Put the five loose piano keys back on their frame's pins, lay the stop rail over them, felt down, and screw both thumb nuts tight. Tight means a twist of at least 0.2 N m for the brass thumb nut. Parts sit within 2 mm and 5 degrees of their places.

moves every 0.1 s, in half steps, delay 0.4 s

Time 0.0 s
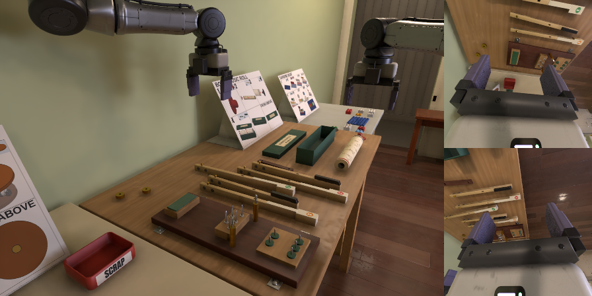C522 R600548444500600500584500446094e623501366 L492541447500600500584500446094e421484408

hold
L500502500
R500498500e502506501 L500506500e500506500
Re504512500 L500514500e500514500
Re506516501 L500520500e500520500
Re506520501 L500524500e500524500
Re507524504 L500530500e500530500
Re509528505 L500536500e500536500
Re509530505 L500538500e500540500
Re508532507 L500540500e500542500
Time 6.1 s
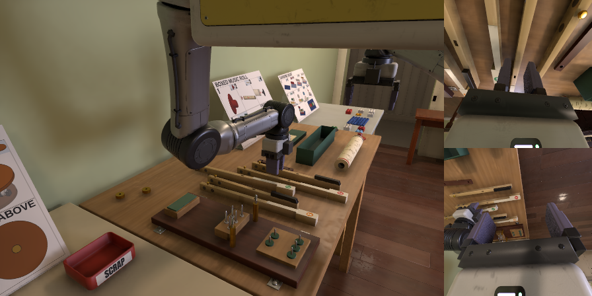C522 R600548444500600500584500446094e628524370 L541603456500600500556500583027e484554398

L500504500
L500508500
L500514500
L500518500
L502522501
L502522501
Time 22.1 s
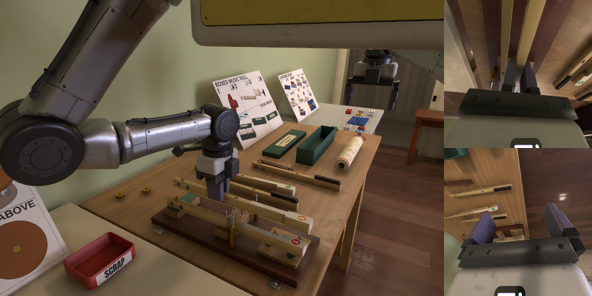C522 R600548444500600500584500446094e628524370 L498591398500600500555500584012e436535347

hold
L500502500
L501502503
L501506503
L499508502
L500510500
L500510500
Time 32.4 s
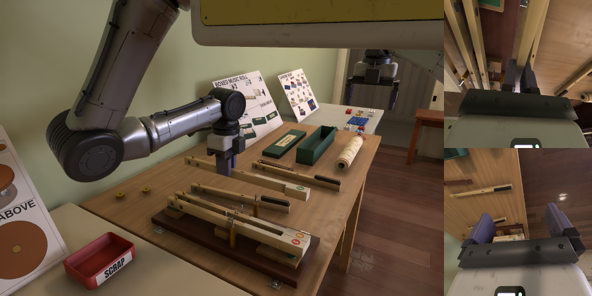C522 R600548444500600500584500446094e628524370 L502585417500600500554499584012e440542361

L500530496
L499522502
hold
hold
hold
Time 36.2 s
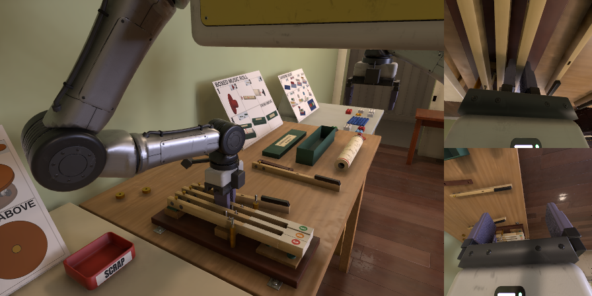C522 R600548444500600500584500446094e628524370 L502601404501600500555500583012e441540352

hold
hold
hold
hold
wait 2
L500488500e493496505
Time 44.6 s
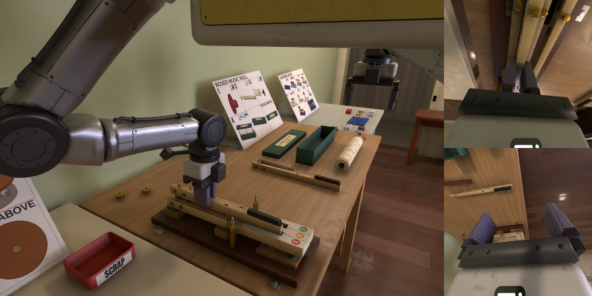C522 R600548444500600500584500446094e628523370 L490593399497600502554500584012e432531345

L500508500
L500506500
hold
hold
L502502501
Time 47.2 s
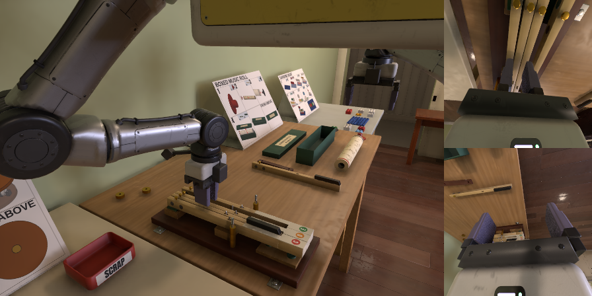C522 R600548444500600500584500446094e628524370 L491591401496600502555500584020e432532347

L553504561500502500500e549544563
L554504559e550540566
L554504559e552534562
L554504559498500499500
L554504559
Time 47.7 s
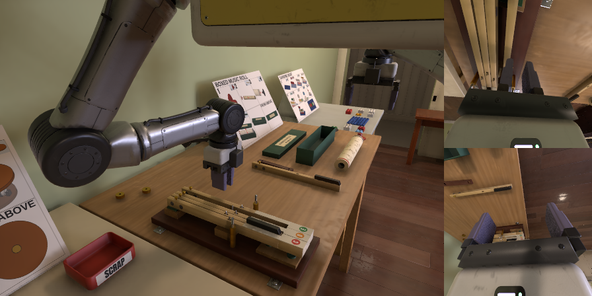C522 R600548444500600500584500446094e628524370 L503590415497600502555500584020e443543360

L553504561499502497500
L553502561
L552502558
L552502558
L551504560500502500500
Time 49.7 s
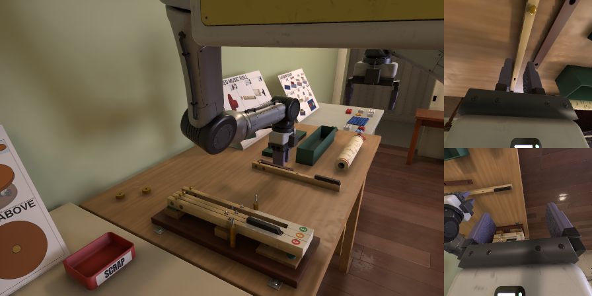C522 R600548444500600500584500446094e628524370 L548603469500600500558500582024e493550409

hold
L500502500
L500504500
L500508500
L502512501
L502516501
L502516501
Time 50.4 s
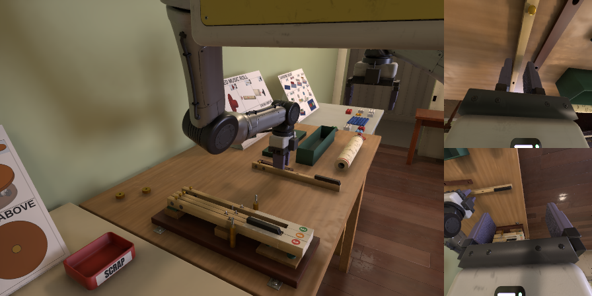C522 R600548444500600500584500446094e628524370 L549604469500600500558500582024e494550409

L500516500
L500512500
L500508500
hold
hold
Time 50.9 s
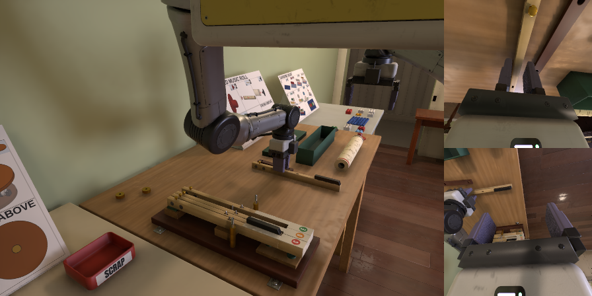C522 R600548444500600500584500446094e628524370 L549608470500600500558500582024e495550409

L500500500500500500493
hold
hold
hold
L500500500500500500493
hold
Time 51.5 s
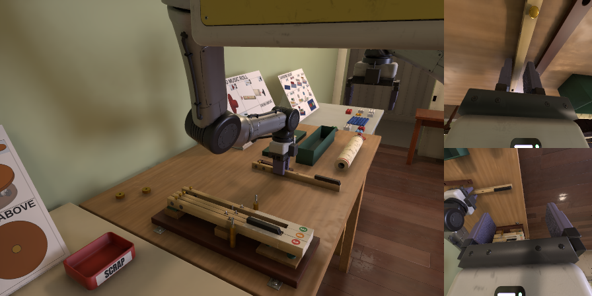C522 R600548444500600500584500446094e628524370 L549609470500600500558500582024e495550409

L500500500500500500495
hold
hold
L500500500500500500504
hold
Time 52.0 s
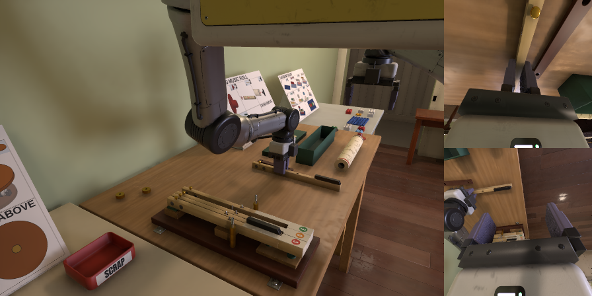C522 R600548444500600500584500446094e628524370 L549609470500600500558500582013e495550409

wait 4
L500488500
L498474499
L498456499
L494446494
L483446481
L467458465e455510478
L454470448499498502500e442512464
L446478441
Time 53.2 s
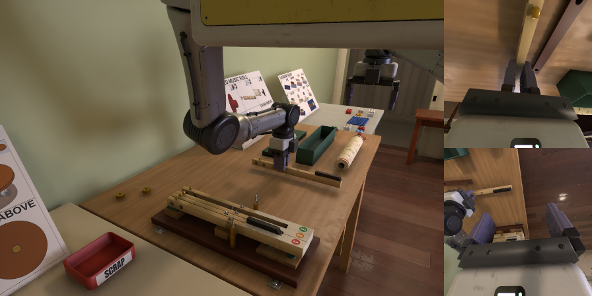C522 R600548444500600500584500446094e628524370 L549603469500600500558499582012e493550409

L446482438
L446482438
L446482438500498500500
L446482438
L446480438
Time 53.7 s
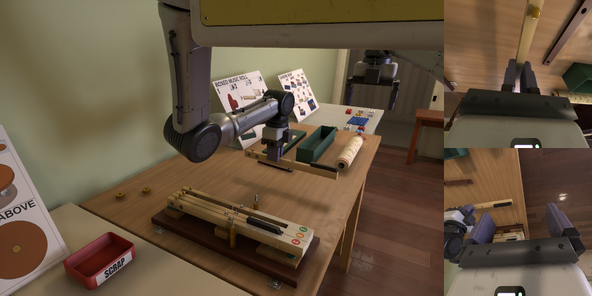C522 R600548444500600500584500446094e628524370 L539593458500600501557500582012e480553399

L446480438e439492450
L447480439497498501500e440488451
L446482438e440484449
L447482439500498500500
L446484438
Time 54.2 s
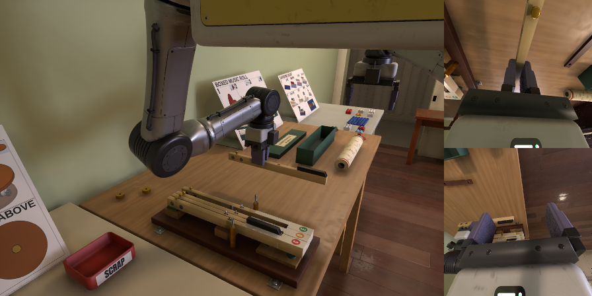C522 R600548444500600500584500446094e628524370 L525588442500600501556499583012e464553384

L445488440
L445494440501500503500
L446498438
L444498437501500503500e442458441
L443502439501500503500e442452441
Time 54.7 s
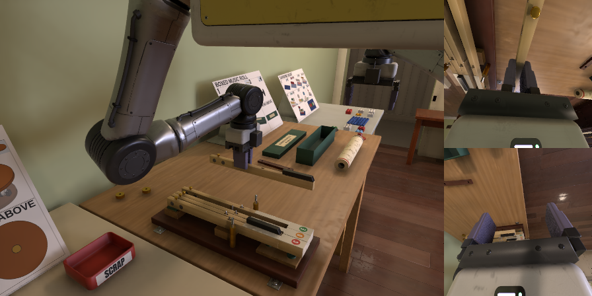C522 R600548444500600500584500446094e628523370 L511584425500600501555499584012e450548370

L447508444502500504500e450452443
L466520459
L484532479
L496530495
L500522500
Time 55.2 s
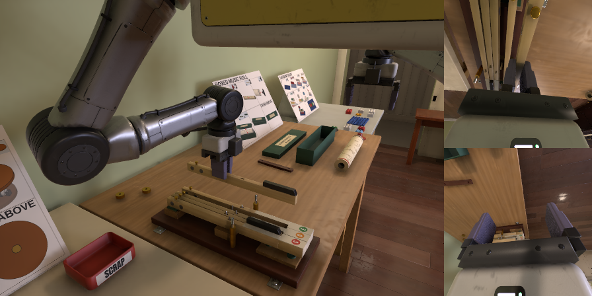C522 R600548444500600500584500446094e628524370 L497583410498600502555500584012e435537353

L500510500
hold
hold
L500500500
hold
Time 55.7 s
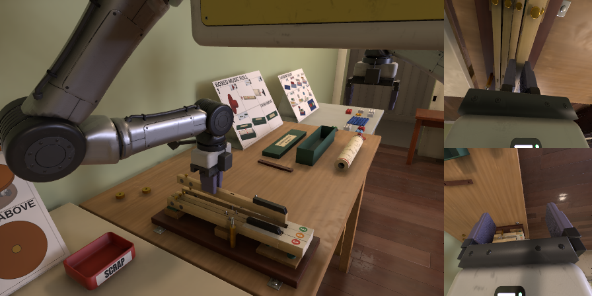C522 R600548444500600500584500446094e628524370 L494590405497600502555500584012e435535350

hold
L502502501
L501504503
L501506503
L502508501
L500510500
L500512500
L500512500
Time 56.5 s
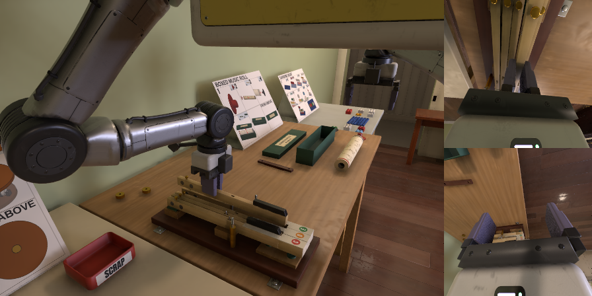C522 R600548444500600500584500446094e628524370 L494590406497600502555500583012e435535350

L500510500
L501510498
L500512500
L500512500
L500510500
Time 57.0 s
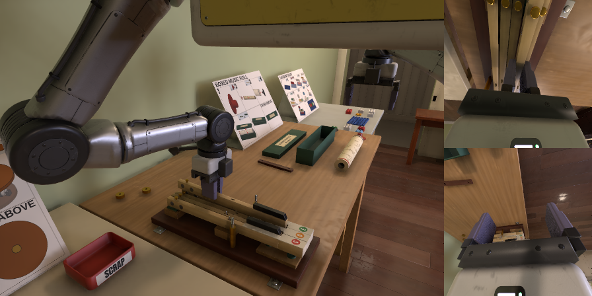C522 R600548444500600500584500446094e628524370 L494593406497600502555500583012e436536350

L500508500502498501500
L500506500
hold
L502502501
L502500501500500500500
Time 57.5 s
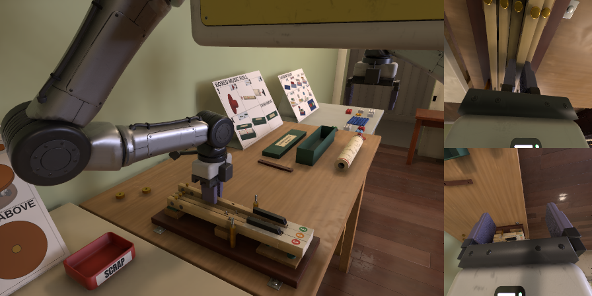C522 R600548444500600500584500446094e628524370 L494596406497600502555500584012e436536350

hold
hold
L500502500500500500514
L500502500500500500508
hold
hold
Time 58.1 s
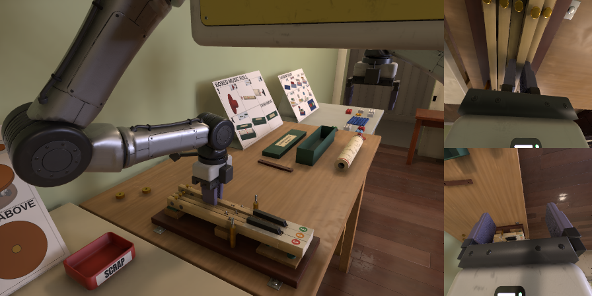C522 R600548444500600500584500446094e628524370 L494597406497600503555500584012e437537350

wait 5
L500490500
L502478501e493496508
L507468508
L516468521500500500510
L532480540500502500500
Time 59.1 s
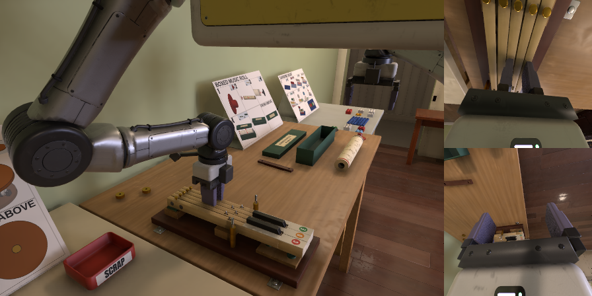C522 R600548444500600500584500446094e628524370 L494597406497600503555500584020e437536350

L549496554
L554504562498504499500
L554506562
L552504562498502499500e550534566
L554504562e550530566
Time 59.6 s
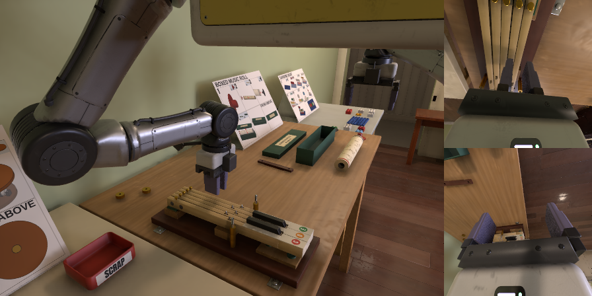C522 R600548444500600500584500446094e628523370 L498590411497600503555500583029e441541357

L553504563501504498500
L554504562
L555504560498504499500
L555504560
L555504560
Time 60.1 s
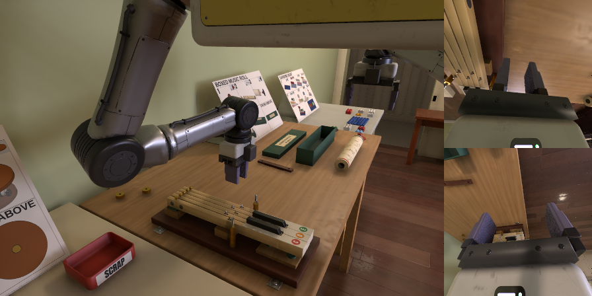C522 R600548444500600500584500446094e628524370 L512592428497600502557500582030e454550374

L553504561501502498500
L553504561501504498500
L553504561e552498558
L554504562498504499500
L554504562
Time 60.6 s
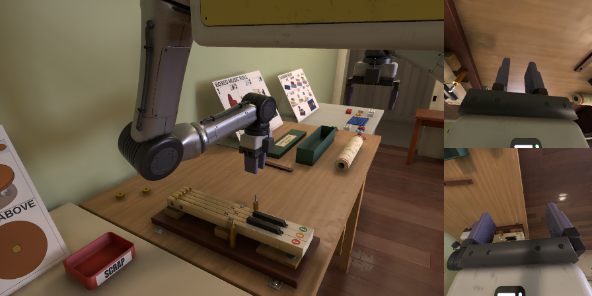C522 R600548444500600500584500446094e628524370 L526593443498600501559501581030e470554389

L554504562501502498500
L555504560501502498500
L553504561501504498500
L551508560
L543522553
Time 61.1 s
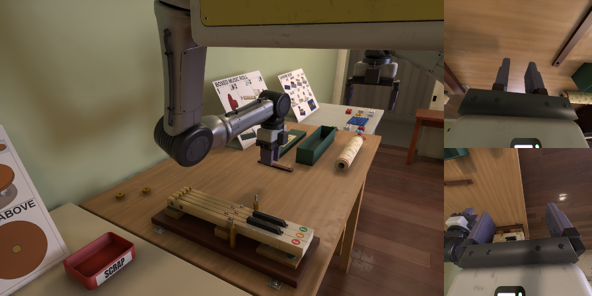C522 R600548444500600500584500446094e628524370 L540594460499600500561501579030e484552403

L536536542498502499500
L523544527
L512544516
L505536507
L504524505
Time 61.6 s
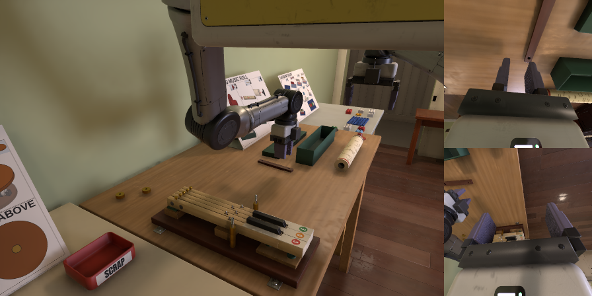C522 R600548444500600500584500446094e628524370 L553598475499600500563500578030e499547415

L502512504503500499500
hold
hold
hold
L499502502
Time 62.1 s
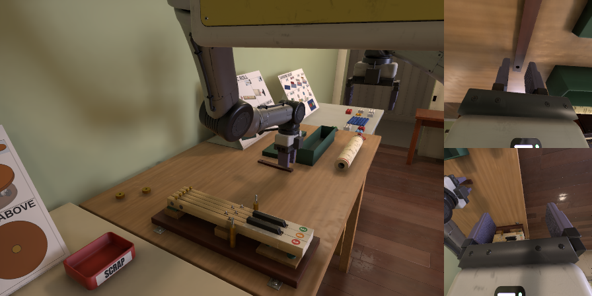C522 R600548444500600500584500446094e628524370 L555607478500600499564501577030e504545417

L499506502
L500512500
L501516498
L501518498
L500514500
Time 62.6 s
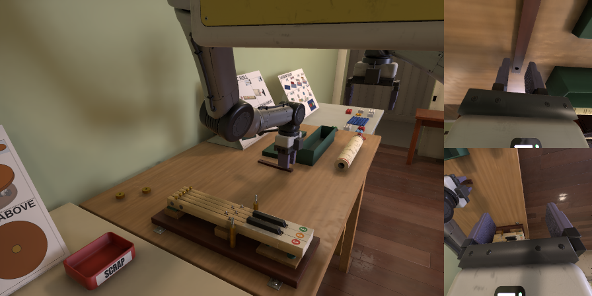C522 R600548444500600500584500446094e628524370 L555607478500600500564500577030e503546417

L500510500
L502506501
hold
hold
hold
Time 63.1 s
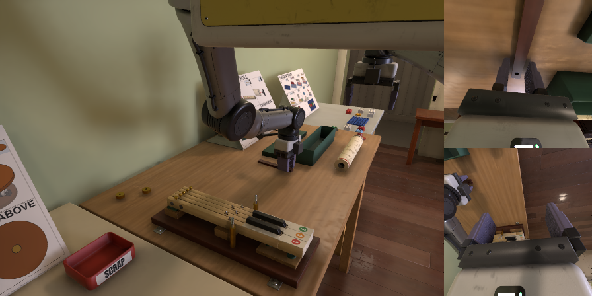C522 R600548444500600500584500446094e628524370 L555611478500600500564500577030e505545417

L498500499500498500494
hold
L500502500500500500500
hold
hold
L501498498500500500494
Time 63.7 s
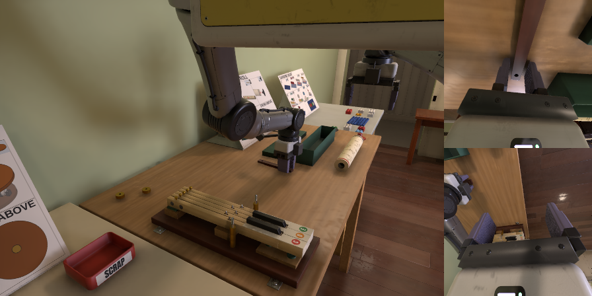C522 R600548444500600500584500446094e628524370 L555612478500600500563500578030e505545417

hold
L500500500500500500494
hold
hold
hold
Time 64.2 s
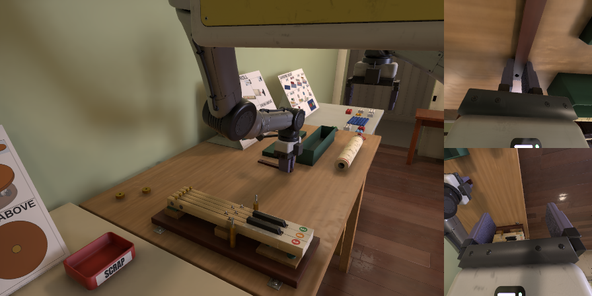C522 R600548444500600500584500446094e628524370 L555612478500600500563500577018e505545417

hold
L498490499
L498476496
L493458492e474504497
L488450484500502500500e467508493
L481456468500514500500
L476470449497526501500
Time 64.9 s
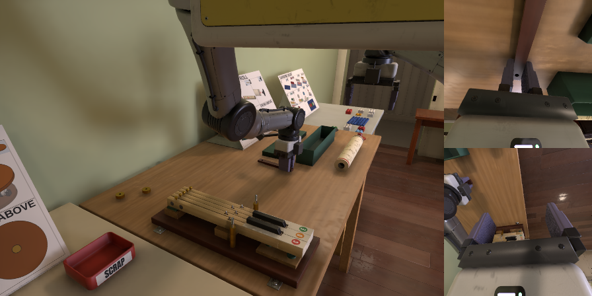C522 R600548444500600500584500446094e628524370 L555609478500600501563500577018e504546417

L470480436497532501500
L468482433500534500500
L464484431500534500500
L465484429499534502500
L466484432497532501500
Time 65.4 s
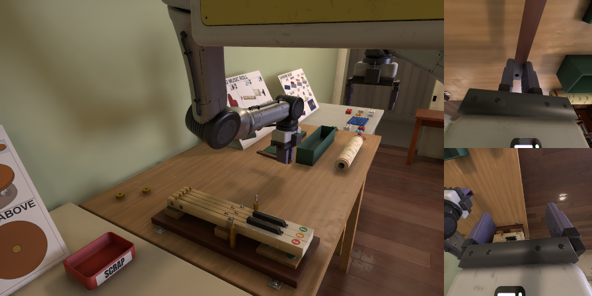C522 R600548444500600500584500446094e628524370 L550600468500600500574500567018e492549411

L468484433498532499500
L466484432500534500500e434496478
L464484431500534500500
L463484432499532502500
L466484432497532501500
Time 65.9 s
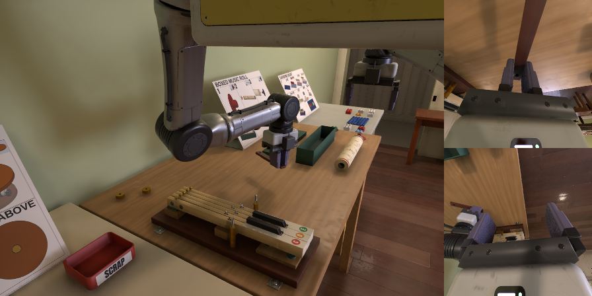C522 R600548444500600500584500446094e628523370 L542595450500600500591500542018e476552402

L466484432500534500500
L465484433500534500500
L466484432500532500500
L468484433498532499500
L467484430500534500500
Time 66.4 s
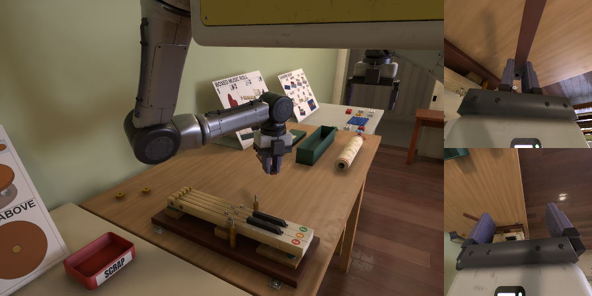C522 R600548444500600500584500446094e628524370 L533591432500600500599500513018e460549396

L466484432499534502500
L466484432499532502500
L466486432498532499500
L466490432500530500500e453470493
L464494431500526500500
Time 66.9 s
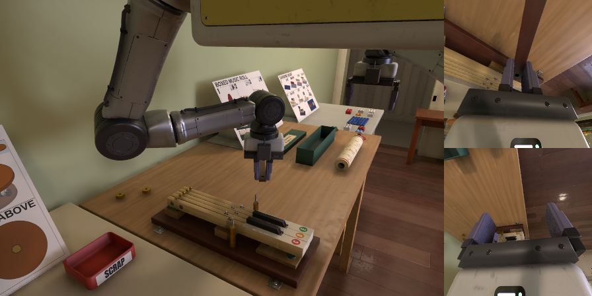C522 R600548444500600500584500446094e628524370 L524586414500600500599500483018e446544391

L463498428500524500500
L463502425498522499500
L463504425499520502500
L464506431499518502500
L472510444500514500500
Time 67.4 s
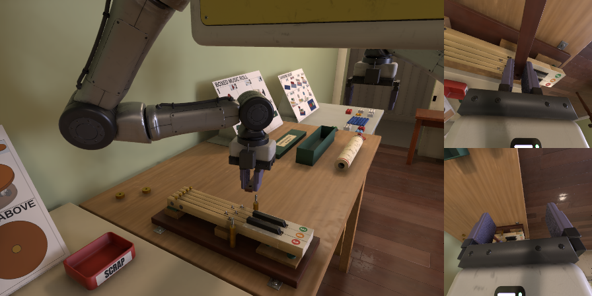C522 R600548444500600500584500446094e628523370 L516584396500600500591500459018e434536388

L480516463500510500500
L489518482500506500500
L497518494
L500510500
L500504500
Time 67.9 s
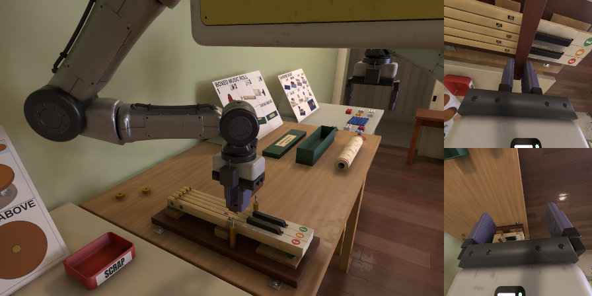C522 R600548444500600500584500446094e628523370 L508586380500600500584500446018e427531382

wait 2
L500502500
L500504500
L499506502
L499508502
L500510500501500498500
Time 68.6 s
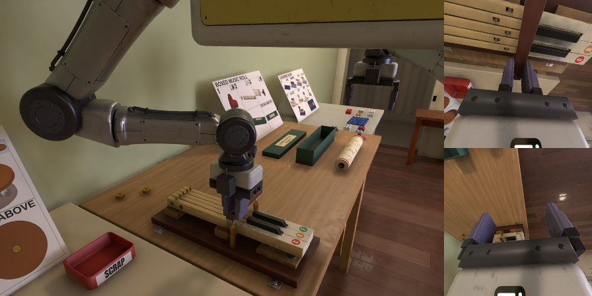C522 R600548444500600500584500446094e628523370 L507589379500600500584500445018e427531381

L502510501
L500510500
L500512500
L500512500
L500510500
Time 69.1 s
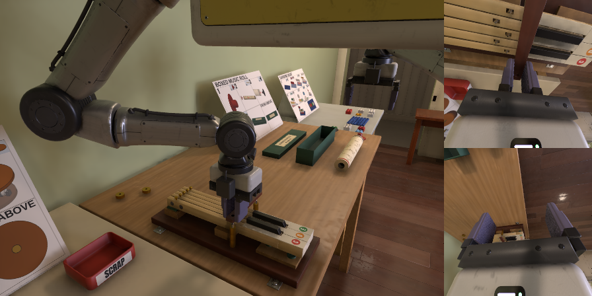C522 R600548444500600500584500446094e628523370 L507591380501600500584500445018e427531381

L500510500
L500512500
L500510500
L500508500
hold
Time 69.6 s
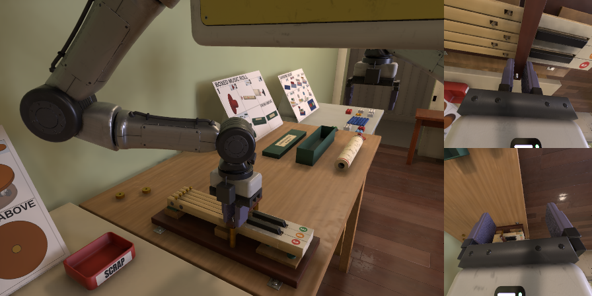C522 R600548444500600500584500446094e628523370 L507593380501600500584500445018e427531381

L500504500
hold
hold
L500504500500500500515
L500504500500500500505
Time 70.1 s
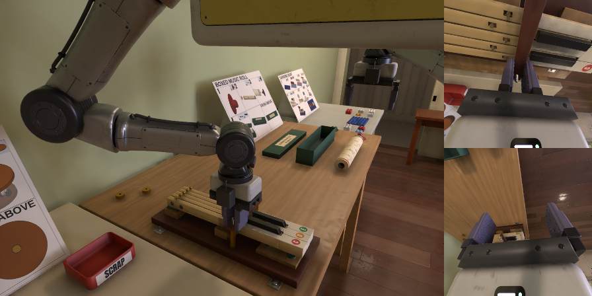C522 R600548444500600500584500446094e628523370 L507595380500600500584500445018e427532380

hold
hold
L495502504502500501494
hold
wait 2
L499500502500500500497
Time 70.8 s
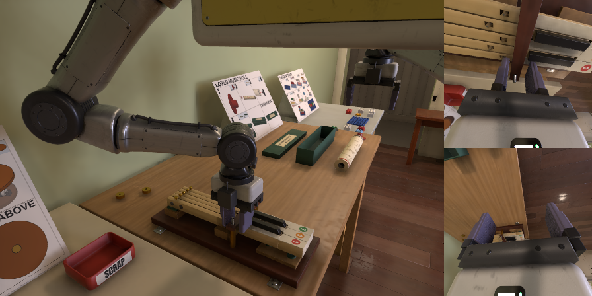C522 R600548444500600500584500446094e628524370 L507596380501600500584500445024e427532380

hold
hold
L499488502
L497472501
L497456501
